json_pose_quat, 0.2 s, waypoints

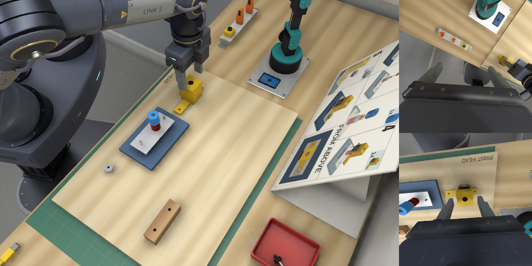R 461 17 845, 0 0 -100, 39 92 0, 58. L 512 253 1021, 0 0 -100, 0 -100 0, 110. Base. Camera 604 -531 1459, -12 53 -84, 98 19 -2
{"right": {"position": [0.461, 0.017, 0.845], "rotation": [0.001, -0.202, -0.979, -0.001], "gripper": 0.058}, "left": {"position": [0.512, 0.253, 1.021], "rotation": [0.000, 1.000, 0.000, -0.001], "gripper": 0.110}, "base": [0.000, 0.000, 0.000]}

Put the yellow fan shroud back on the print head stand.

{"right": {"position": [0.461, 0.016, 0.832]}, "left": {"position": [0.513, 0.253, 1.021], "rotation": [0.000, 1.000, 0.000, 0.000]}}
